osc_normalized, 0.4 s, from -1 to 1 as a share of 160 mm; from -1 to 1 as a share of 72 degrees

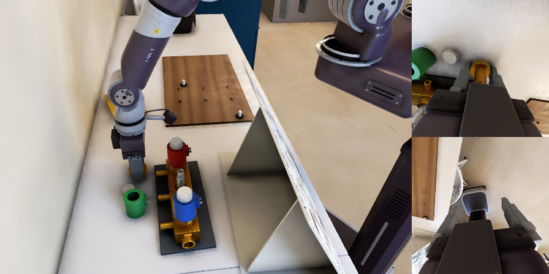R 453 -146 217, 0 0 -100, 0 -100 0, 94. L 302 586 16, 0 0 -100, 87 -50 0, 45. Base. Camera -235 828 571, 59 -51 -63, -64 -77 2

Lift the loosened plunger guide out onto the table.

[0.000, 0.000, 0.000, 0.000, 0.000, 0.000, -1.00, 0.003, 0.000, -0.009, -0.001, 0.002, -0.002, -0.28, 0.000, 0.000, 0.000]
